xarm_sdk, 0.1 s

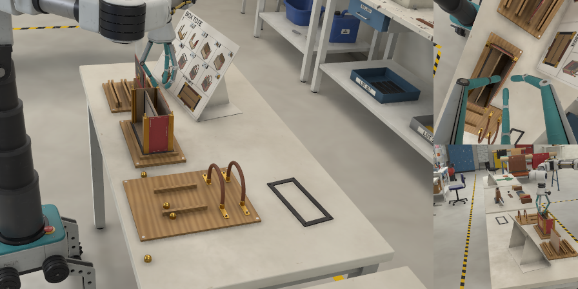R 464 -231 184, 3 -1 -100, 99 -14 3, 28, tips 0 -21 200, 17 10 199, -18 10 199. Base. Camera -89 -1647 909, 41 75 -53, 90 -43 8
arm.set_servo_cartesian([464.0, -230.5, 184.1, 178.3, 0.3, 82.1])
arm.set_gripper_position(136)
arm.move_thumb(0.0, -20.6, 199.5)
arm.move_index(17.5, 10.2, 199.5)
arm.move_middle(-17.7, 10.3, 199.4)
base.move(0.0, 0.0, 0.0)

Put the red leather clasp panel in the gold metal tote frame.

arm.set_servo_cartesian([467.2, -194.7, 184.1, 178.7, 0.4, 82.1])
arm.set_gripper_position(135)
arm.move_thumb(0.0, -20.7, 199.5)
arm.move_index(17.6, 9.7, 199.4)
arm.move_middle(-17.3, 10.0, 199.3)
